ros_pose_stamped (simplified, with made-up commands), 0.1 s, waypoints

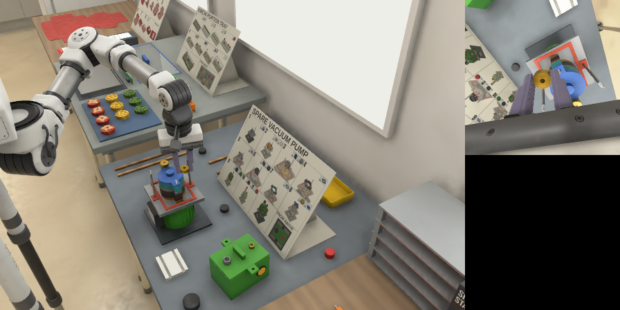R 595 -91 258, 0 0 -100, -97 26 0, 24. Base. Camera 312 -935 953, 36 71 -60, 88 -48 -3
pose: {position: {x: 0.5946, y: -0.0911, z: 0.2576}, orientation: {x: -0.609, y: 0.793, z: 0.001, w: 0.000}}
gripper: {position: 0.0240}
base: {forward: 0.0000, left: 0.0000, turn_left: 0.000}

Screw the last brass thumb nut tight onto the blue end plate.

pose: {position: {x: 0.5857, y: -0.0777, z: 0.2539}, orientation: {x: -0.638, y: 0.770, z: 0.001, w: 0.000}}
gripper: {position: 0.0000}
base: {forward: -0.0002, left: -0.0003, turn_left: 0.000}
